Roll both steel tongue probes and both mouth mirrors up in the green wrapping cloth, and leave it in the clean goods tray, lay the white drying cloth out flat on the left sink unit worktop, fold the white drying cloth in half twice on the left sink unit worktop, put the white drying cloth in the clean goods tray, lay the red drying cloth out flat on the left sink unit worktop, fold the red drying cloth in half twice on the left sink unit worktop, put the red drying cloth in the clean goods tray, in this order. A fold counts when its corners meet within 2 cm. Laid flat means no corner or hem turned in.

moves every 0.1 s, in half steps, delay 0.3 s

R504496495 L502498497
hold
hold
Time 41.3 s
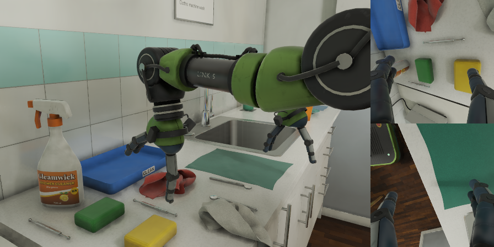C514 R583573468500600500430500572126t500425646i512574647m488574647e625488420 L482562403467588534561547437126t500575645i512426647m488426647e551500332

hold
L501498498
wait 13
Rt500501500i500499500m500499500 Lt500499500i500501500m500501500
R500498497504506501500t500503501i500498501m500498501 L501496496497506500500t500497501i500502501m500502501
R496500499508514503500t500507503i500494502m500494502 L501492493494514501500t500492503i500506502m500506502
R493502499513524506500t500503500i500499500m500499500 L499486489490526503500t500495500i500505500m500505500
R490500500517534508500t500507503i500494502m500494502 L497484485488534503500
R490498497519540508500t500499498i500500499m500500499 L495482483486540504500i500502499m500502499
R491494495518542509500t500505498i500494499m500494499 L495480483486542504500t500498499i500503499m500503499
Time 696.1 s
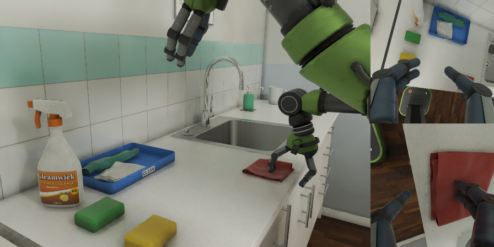C514 R584592468474595516419470550079t500453645i512549646m488549646e647518411 L501498398468588535541480589044t500531645i512470647m488470647e566511329

R515500491504496508500t500505500i500489500m500490500
R513500493505496509500t500508500m500492500
R512502491507496511500t500501500i500499500m500499500
R512500491509498512500t500505500i500497500m500497500
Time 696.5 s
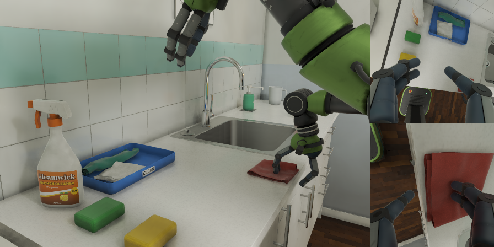C514 R585592467471594517419466548062t500461646i512539646m488540646e651518408 L501498398468588535541480589044t500531645i512470647m488470647e566511329

R511500493507498513500i500497500m500497500
R509498495506498512500t500511500i500488500m500488500
R508498496504498508500t500505500
Rt500505500i500495500m500495500
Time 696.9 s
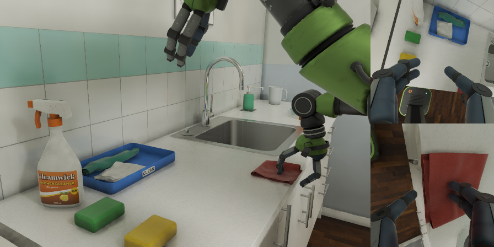C514 R587592466464591521421459545054t500465646i512536647m488536647e655519404 L501498398468588535541480589044t500531645i512470647m488470647e566511329

Rt500503500i500495500m500495500
R501500498t500505499i500497499m500497499
Rt500510497i500493498m500493498
Rt500514496i500489497m500489497
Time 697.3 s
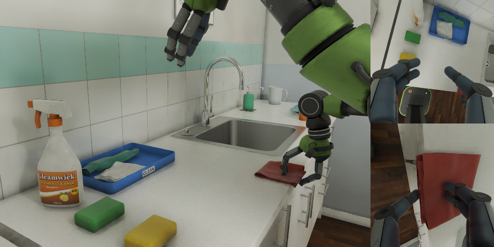C514 R588592465461589522422455544040t500472646i512529647m488529647e657519402 L501498398468588535541480589044t500531645i512470647m488470647e566511329

Rt500510497i500491498m500491498
Rt500505499
Rt500499501i500498501m500498501
hold
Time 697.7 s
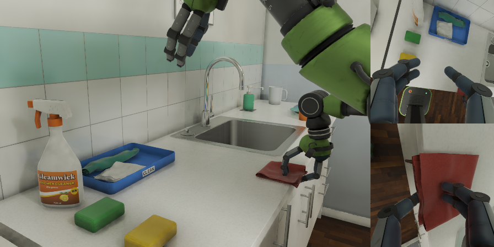C514 R587591466461589522422455543023t500483643i512522645m488522645e657519402 L501498398468588535541480589044t500531645i512470647m488470647e566511329

hold
R505504497503500505500t500499501
R507506495507500511500t500499501m500499500
R508506493t500497501i500500501m500500501
R507504495504500508500t500495501i500500501m500501500
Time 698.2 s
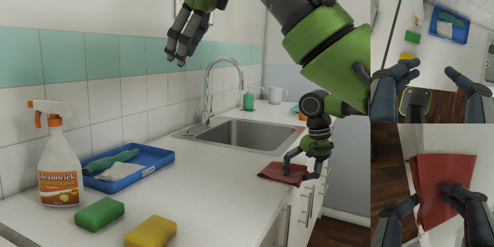C514 R588591465461589522422455543023t500482644i512522646m488521646e658519402 L501498398468588535541480589044t500531645i512470647m488470647e566511329

R507500495506502515500
R508496496511502524500i500499500m500499500
R508490496518502532500
R509488495520502536500t500503500i500495499m500497500
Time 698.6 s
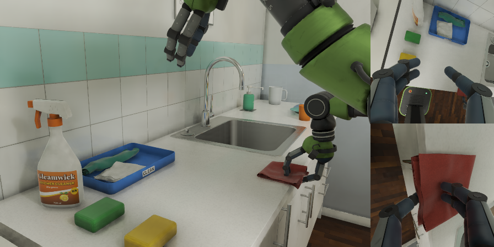C514 R588592465456586525425449542028t500478645i512524647m488523646e661519398 L501498398468588535541480589044t500531645i512470647m488470647e566511329

R509486495520502533500t500501500i500498499m500499500
R512488494516502528500t500505499i500495499m500497499
R512492494511500519500t500502500i500497500m500497500
R509496495509500512500t500504500i500496500m500496500
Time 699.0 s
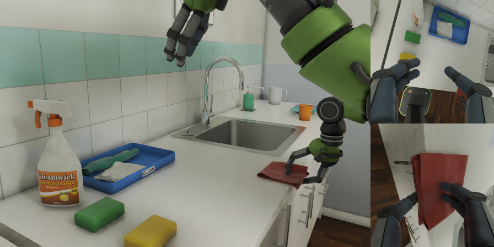C514 R589590464442575533435434537027t500478645i512521647m488522646e668517390 L501498398468588535541480589044t500531645i512470647m488470647e566511329

R508498496505500507500t500503501i500496501
Rt500504500i500496500m500496500
Rt500504500i500496500m500496500
Rt500505500i500495500m500496500
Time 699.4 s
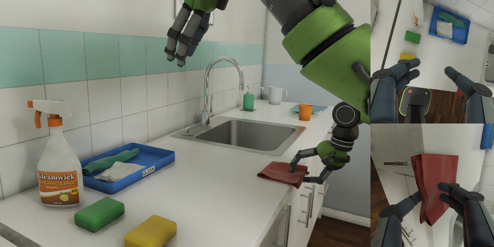C514 R590589464435566538443425533020t500481645i512517646m488518646e672516386 L501498398468588535541480589044t500531645i512470647m488470647e566510329

Ri500495500m500496500
Rt500504500i500495500m500496500
Rt500505500i500495500m500496500
Rt500505500i500495500m500496500
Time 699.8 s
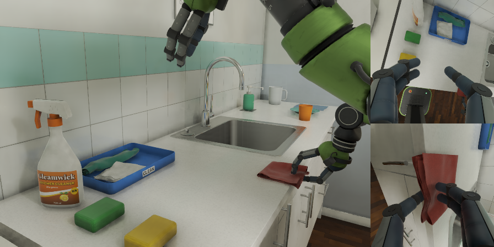C514 R591589464434565538443424533011t500486645i512513647m488514646e672516385 L501498398468588535541480589044t500531645i512470647m488470647e566511329

Rt500505500i500495500m500496500
Rt500505500i500494500m500495500
Rt500506500i500493499m500495500
Rt500502499i500492499m500494500
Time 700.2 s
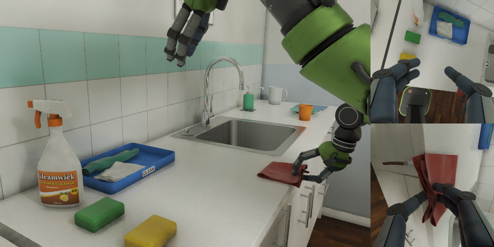C514 R591589464434565538443424533003t500490646i512509647m488511647e672516385 L501498398468588535541480589044t500531645i512470647m488470647e566511329

Ri500496498m500493499
Rm500492499
Rt500506497i500494497m500496498
Rt500511496i500490497m500494497
Rt500515494i500487495m500491495
